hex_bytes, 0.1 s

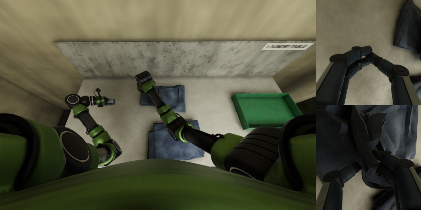R -44 707 461, 45 88 15, 89 -43 -16, 4, tips 0 -9 143, 12 11 145, -12 12 145. L -332 694 376, 34 86 38, 92 -38 5, 0, tips 0 3 143, 12 -2 145, -12 -1 145. Base. Head 0 63. Camera 824, 0 89 45, 100 0 0

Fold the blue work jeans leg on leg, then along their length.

7EF7618327B97DE7F5FFF800800800800800800800800800800800800800800800FF1800800800800800800800800800800800800800800
